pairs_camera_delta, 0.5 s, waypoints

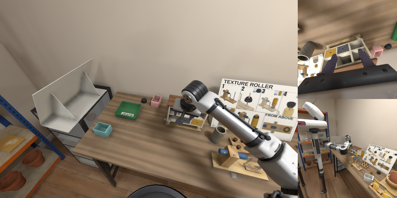R 173 83 590, 9 47 88, -94 -24 22, 65. Base. Camera 613, 0 -76 -65

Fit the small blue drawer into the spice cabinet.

position x=+13 y=-144 z=-5 rotation rx=-8.1 ry=+5.5 rz=+15.0 grip=+9 | base forward=+0 left=+0 turn_left=+0.0
